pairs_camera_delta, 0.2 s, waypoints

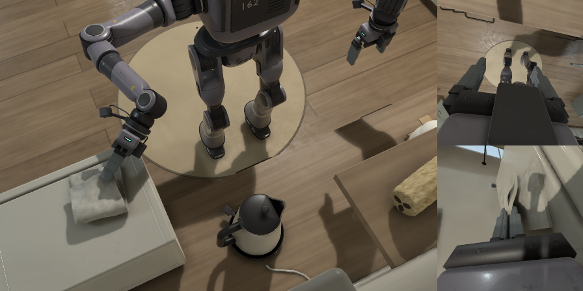R -276 74 981, -53 85 -2, -12 -5 99, 7. L 439 -275 1190, 2 44 90, -91 39 -17, 94. Camera 2121, -2 -44 -90

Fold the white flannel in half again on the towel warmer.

R: position x=-1 y=-7 z=+11 rotation rx=-2.5 ry=+4.4 rz=+0.1 grip=-2 | L: position x=+0 y=+0 z=+0
